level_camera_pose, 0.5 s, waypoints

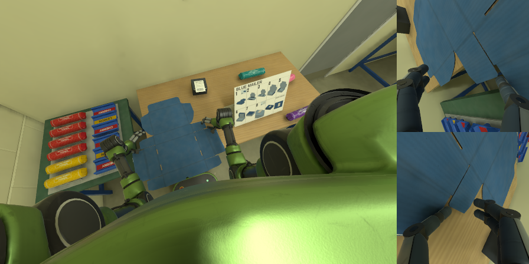R 55 859 440, -62 73 29, -67 -68 30, 40, tips 0 -30 145, 12 28 147, -12 28 147. L -391 841 304, 28 73 62, -31 68 -66, 125, tips 0 71 145, 12 -70 147, -12 -70 147. Base. Camera 893, 0 91 41, 100 0 0
R514715360438573529433432530040t500500500i500500500m500500500 L402710326528573562469568434125t500500500i500500500m500500500 B500500500

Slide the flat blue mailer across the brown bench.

R516715353438573528434432530044t500497501 L405710319528573562470568434125
